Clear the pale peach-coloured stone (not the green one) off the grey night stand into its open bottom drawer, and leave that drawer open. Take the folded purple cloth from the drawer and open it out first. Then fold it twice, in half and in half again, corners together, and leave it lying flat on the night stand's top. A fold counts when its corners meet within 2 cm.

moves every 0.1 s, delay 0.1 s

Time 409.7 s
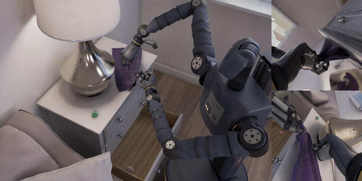C549 R492792550483598512440500420013t513533623i529562628m503561626r490541563l478540557e584711576 L508792530428495569433482428000t513461625i524452625m506450627r490457556l478458551e544779402

R501504488500489500500t500485500i499515499m501514499r500500502l500500501
R501504488500490500500i498508498m502507500r500500502e496514505
R500505487500490501500t501498501i498505499m502504500r500500502e495515505
R499507486499489501500t501500501i498500499l501499501e492513504
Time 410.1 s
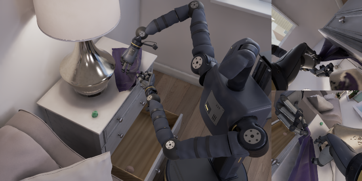C549 R492794544480598510454499411054t513512623i527582628m504580626r490541565l478540558e582716578 L508792530428495569433482428000t513460625i524452625m506450627r490457556l478458551e544779402

R498512486499490500500i498498498e487513503
R496517484500491499500e484516503
R494520484500491499500t501501500m501500500l500500501
R493520485500492499500
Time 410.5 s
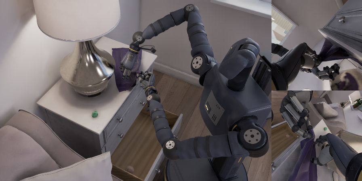C549 R491800537479598506468499405053t514512624i525580626m505580626r490541566l479539559e577723579 L508792530428495569433482428000t513460625i524452625m506450627r490457556l478458551e544779402

R494519488500494499500i499500500
R495518489500496498500
R496516492500498498500
R496514494500499497500
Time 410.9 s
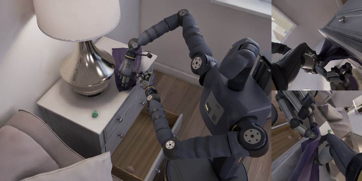C549 R488809532481598504476499403053t514513624i524581626m506580626r490541566l479539560e569731580 L508792530428495569433482428000t513460625i524452625m506450627r490457556l478458551e544779402

R497511496
R498509496499500498500
hold
hold
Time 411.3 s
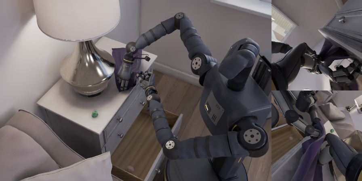C549 R487813530485599503476499403053t514513624i524581626m506580626r490541566l479539560e566736580 L508792530428495569433482428000t513460625i524452625m506450627r490457556l478458551e544779402

R500500500
hold
hold
R500501501
R500503502
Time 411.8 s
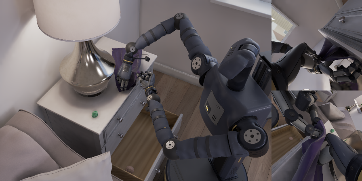C549 R487814530485599503476499403053t514513624i524581626m506580626r490541566l479539560e565737580 L508792530428495569433482428000t513460625i524452625m506450627r490457556l478458551e544779402

R500504502
R500503500
R500503500
hold
hold
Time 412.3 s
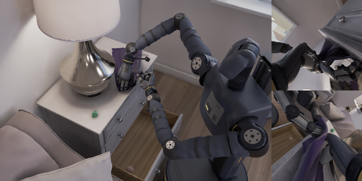C549 R487814531484599502476499403053t514513624i524580626m506580626r490541566l479539560e565737580 L508792530428495569433482428000t513460625i524452625m506450627r490457556l478458551e544779402

hold
R500503501499500500500
hold
Rt501500501
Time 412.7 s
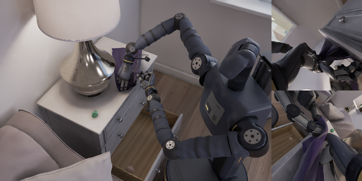C549 R487815531484599501476497403053t514513624i524580626m506580626r490541566l479539560e565737580 L508792530428495569433482428000t513460625i524452625m506450627r490457556l478458551e544779402

R500502500500500499500t501500501
Ri500499499
hold
hold
Ri500501500
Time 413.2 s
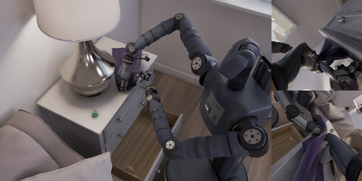C549 R487814531485599502476498403052t514514625i524580625m506580626r490541566l479539560e565737580 L508792530428495569433482428000t513460625i524452625m506450627r490457556l478458551e544779402

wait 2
Rt501505500i500495501m500494500
hold
Ri500495500m500494499
R500503499t501505500i500494500m500494500
Ri500494500m500494500
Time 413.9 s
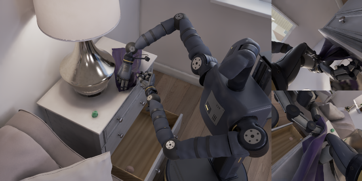C549 R487814531485599502476498403045t514516625i524576626m506575626r490541566l479539560e565737580 L508792530428495569433482428000t513460625i524452625m506450627r490457556l478458551e544779402

Rt501505500i500495500m500495500
Rt501505500i500494500m500494500
Rt501505500i500494500m500494500
Rt501506500i500494500m500495500
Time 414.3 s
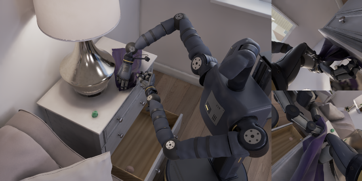C549 R487814531485599501476498403035t514519625i524570626m506567626r490541566l479539560e565737580 L508792530428495569433482428000t513460625i524452625m506450627r490457556l478458551e544779402

Rt500506500i500493500m500494500
Rt500506500i500492500m500494500
Rt500506500i500492499m500494500
Rt500506500i500490499m500494500
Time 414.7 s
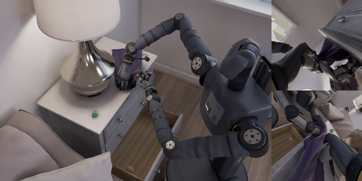C549 R487814530485599501476497403023t515525625i524566627m506560626r490541566l479539560e565737580 L508792529428495569433482428000t513460625i524452625m506450627r490457556l478458551e544779402

Rt500506500i500491499m500494500
Rt500506499i500493499m500494499
Rt501506499i500493499m500494499
Rt501506500i500494500m500495500
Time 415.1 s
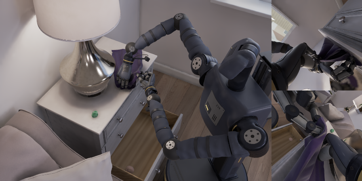C549 R487814531485599501476497403007t514532625i524556626m506552626r490541566l479539560e565737580 L508792529428495569433482428000t513460625i524452625m506450627r490457556l478458551e544779402

Ri499495500m500496500
Rt500504500i499494499
Rt500506499
Rt500507500
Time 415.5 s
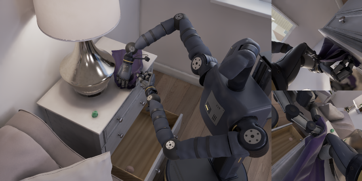C549 R487814531485599501476497403000t515537625i524550626m506549626r490541566l479539560e565737580 L508792530428495569433482428000t513460625i524452625m506450627r490457556l478458551e544779402

Rt501508498i499496499m500495498
Rt502521492i496489496m499488494r500500497l500500498
Rt504533484i494483492m498482489
Rt505536481i494482491m498481488r500500497l501500497
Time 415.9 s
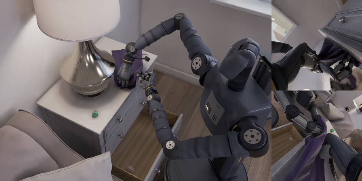C549 R487814531485599501476498403000t515538625i524549625m506549627r490541565l479539559e565737580 L508792530428495569433482428000t513460625i524452625m506450627r490457556l478458551e544779402

Rr500500497
Rt505535482l501501498
Rr500500497l500500498
Rr500500497l500500498
Rl500500498
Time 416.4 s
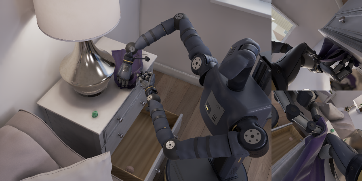C549 R487815531485599501476498403000t515539625i524548625m506548626r490541561l479540555e565737580 L508792530428495569433482428000t513460625i524452625m506450627r490457556l478458551e544779402

Rr500501497l500501498
Rl500501498
Rl500501498
Rr499501499
Rr499501499l500501499
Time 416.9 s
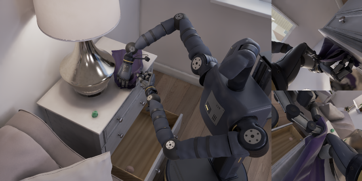C549 R487815531485599501476498403000t515539625i524548625m506548626r490542557l478541552e565737580 L508792530428495569433482428000t513460625i524452625m506450627r490457556l478458551e544779402

R501502500500501500500
R504497502500503501500r500501499
R506491504501505501500
R506487505501506501500
R506487505501507501500
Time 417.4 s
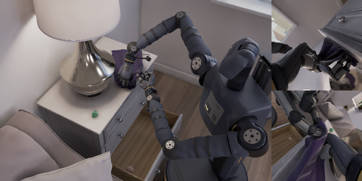C549 R488813532484599503472498404000t515539625i524548625m506548626r490543556l478542551e567733580 L508792530428495569433482428000t513460625i524452625m506450627r490457556l478458551e544779402

R504489507501507501500
R502490508501508502500
R502491508501508502500
R502491508501508501500
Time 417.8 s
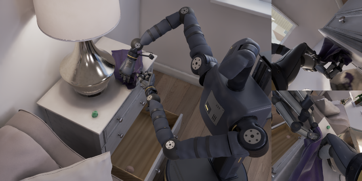C549 R490808535482598506461499408000t515539625i524548625m506548626r490543556l478542551e572726579 L508792530428495569433482428000t513460625i524452625m506450627r490457556l478458551e544779402

R502491508501508501500
R502491508501508502500
R502493507501508502500
R502494505501506501500
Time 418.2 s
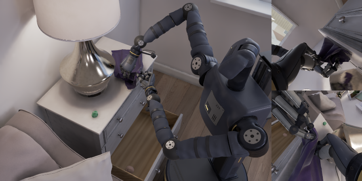C549 R491804539481598510450499413000t515539625i524549625m506548626r490543556l478542551e576719578 L508792530428495569433482428000t513460625i524452625m506450627r490457556l478458551e544779402

hold
R500499501501501500500
hold
hold
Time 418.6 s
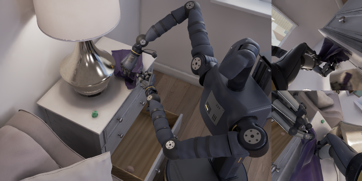C549 R491802541481597512445500416000t515539625i524549625m506548626r490543556l478542551e577716577 L508792530428495569433482428000t513460625i524452625m506450627r490457556l478458551e544779402

hold
L498505498
L495510497
L494512497
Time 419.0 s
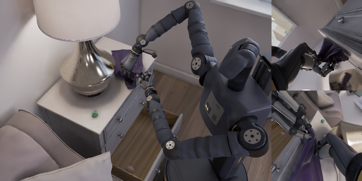C549 R491802541481597512445500416000t515539625i524549625m506548626r490543556l478542551e577716577 L507794529428495569433482428000t513460625i524452625m506450627r490457556l478458551e544780402

L495511497
L495510497
L496508498
L498505499
